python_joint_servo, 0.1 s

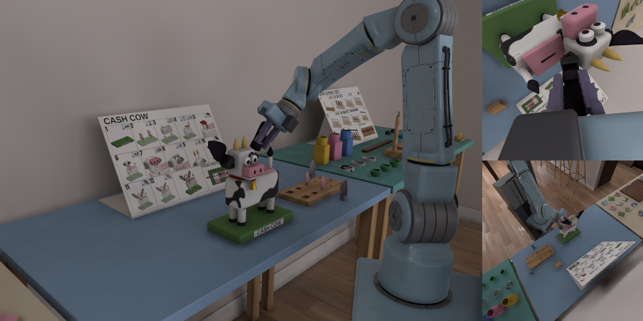R joints 71 4 40 121 27 63 133, 442 -101 223, 45 43 -78, 30 75 59, 23. Torso joints 405. Base. Camera 191 893 461, 29 -92 -27, -95 -31 2
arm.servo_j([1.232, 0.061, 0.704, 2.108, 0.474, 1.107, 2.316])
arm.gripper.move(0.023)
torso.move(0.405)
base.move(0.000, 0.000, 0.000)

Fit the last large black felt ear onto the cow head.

arm.servo_j([1.229, 0.064, 0.705, 2.115, 0.484, 1.101, 2.322])
arm.gripper.move(0.016)
